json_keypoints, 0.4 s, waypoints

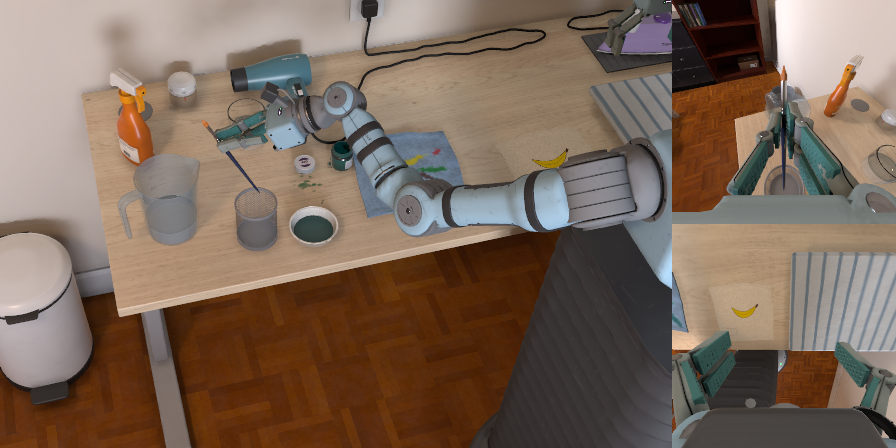R 553 -212 277, 0 0 -100, 0 -100 0, 120. L 506 632 255, 29 83 -48, 94 -33 0, 6. Camera -664 817 1415, 62 -21 -76, -28 -96 4
{"right": {"points": [553.0, -212.0, 397.5, 553.0, -141.9, 277.5, 552.9, -281.9, 277.4]}, "left": {"points": [470.9, 532.7, 312.3, 518.0, 628.1, 255.2, 493.3, 636.7, 255.3]}}

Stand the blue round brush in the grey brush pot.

{"right": {"points": [552.8, -212.1, 397.6, 552.7, -142.1, 277.6, 552.6, -282.1, 277.5]}, "left": {"points": [471.0, 540.0, 309.5, 516.9, 637.0, 254.9, 498.1, 643.8, 254.9]}}
